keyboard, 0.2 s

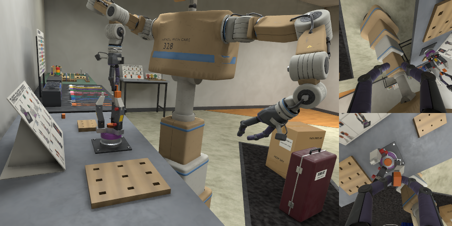R -239 149 1023, 1 100 1, 9 -2 100, 14, tips 0 -14 145, 0 17 146. L 277 235 717, -42 72 56, -91 -34 -24, 25, tips 0 21 146, 0 -20 147. Base. Camera 422, 2 24 97, 100 -8 0

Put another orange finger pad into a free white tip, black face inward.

R> d1 f5 x14
